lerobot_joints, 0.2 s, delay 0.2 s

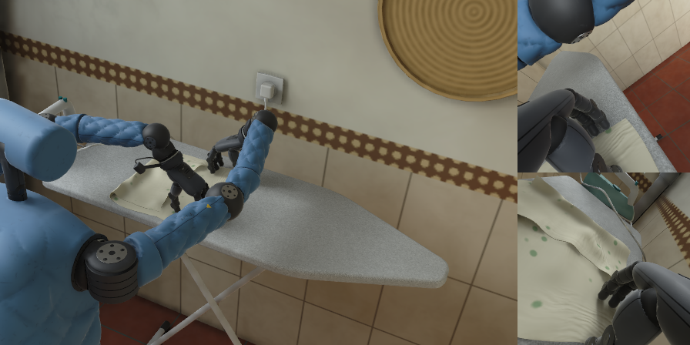R joints 105 22 -67 36 106 -90 -68, 715 -207 896, 0 0 -100, 10 99 1, 51, tips 17 15 123, 27 83 125, 6 83 124, -16 81 121. L joints 112 -7 -85 73 100 -59 -8, 497 -212 895, 0 0 -100, -4 100 0, 49, tips 17 -14 123, 26 -79 125, 6 -81 124, -15 -78 121. Torso joints 175. Camera -645 -861 1930, 77 31 -56, 42 -91 7
{"right_j1.pos": 105.3, "right_j2.pos": 21.8, "right_j3.pos": -66.6, "right_j4.pos": 35.9, "right_j5.pos": 106.0, "right_j6.pos": -90.5, "right_j7.pos": -67.9, "right_grip.pos": 53, "right_thumb_x.pos": 16.8, "right_thumb_y.pos": 15.2, "right_thumb_z.pos": 123.4, "right_index_x.pos": 26.8, "right_index_y.pos": 82.7, "right_index_z.pos": 124.5, "right_middle_x.pos": 5.6, "right_middle_y.pos": 83.1, "right_middle_z.pos": 123.9, "right_ring_x.pos": -15.6, "right_ring_y.pos": 80.6, "right_ring_z.pos": 120.6, "left_j1.pos": 111.9, "left_j2.pos": -7.2, "left_j3.pos": -84.8, "left_j4.pos": 73.1, "left_j5.pos": 100.1, "left_j6.pos": -59.3, "left_j7.pos": -8.2, "left_grip.pos": 52, "left_thumb_x.pos": 16.8, "left_thumb_y.pos": -14.2, "left_thumb_z.pos": 123.1, "left_index_x.pos": 26.5, "left_index_y.pos": -79.0, "left_index_z.pos": 124.6, "left_middle_x.pos": 5.6, "left_middle_y.pos": -81.3, "left_middle_z.pos": 124.0, "left_ring_x.pos": -15.4, "left_ring_y.pos": -78.4, "left_ring_z.pos": 121.3, "t1.pos": 175.5}

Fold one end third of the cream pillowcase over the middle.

{"right_j1.pos": 105.3, "right_j2.pos": 20.9, "right_j3.pos": -66.7, "right_j4.pos": 35.4, "right_j5.pos": 105.5, "right_j6.pos": -90.2, "right_j7.pos": -67.7, "right_grip.pos": 10, "right_thumb_x.pos": 18.9, "right_thumb_y.pos": 44.2, "right_thumb_z.pos": 116.8, "right_index_x.pos": 25.6, "right_index_y.pos": 63.1, "right_index_z.pos": 121.8, "right_middle_x.pos": 5.6, "right_middle_y.pos": 72.2, "right_middle_z.pos": 122.8, "right_ring_x.pos": -15.4, "right_ring_y.pos": 74.7, "right_ring_z.pos": 120.6, "left_j1.pos": 111.6, "left_j2.pos": -5.9, "left_j3.pos": -84.9, "left_j4.pos": 74.8, "left_j5.pos": 99.8, "left_j6.pos": -59.0, "left_j7.pos": -7.8, "left_grip.pos": 1, "left_thumb_x.pos": 18.7, "left_thumb_y.pos": -42.9, "left_thumb_z.pos": 118.1, "left_index_x.pos": 25.0, "left_index_y.pos": -59.3, "left_index_z.pos": 121.2, "left_middle_x.pos": 5.6, "left_middle_y.pos": -65.4, "left_middle_z.pos": 122.6, "left_ring_x.pos": -14.2, "left_ring_y.pos": -66.2, "left_ring_z.pos": 121.4, "t1.pos": 175.2}
